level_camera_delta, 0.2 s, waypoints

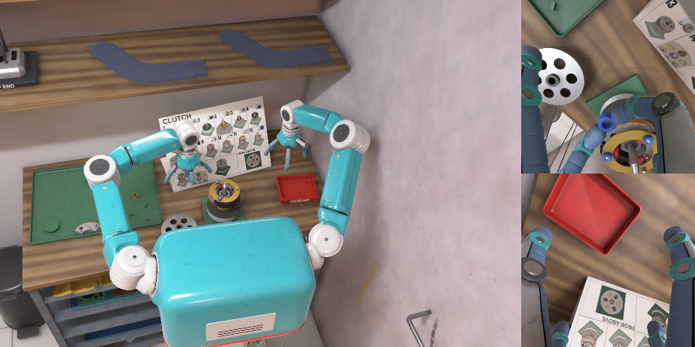R 211 1363 1283, -1 100 0, -100 -1 -2, 126, tips 0 -73 123, 72 0 123, 0 72 123, -72 0 123. L -140 1352 1137, 0 100 0, -39 0 92, 12, tips 0 13 111, 80 0 120, 0 -12 110, -80 0 120. Base. Camera 1555, 6 75 65, 100 -9 0

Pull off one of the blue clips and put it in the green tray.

Ri500500500r500500500 L446515500500491500488t500498499i504500497m500502498r495500497 B500500500
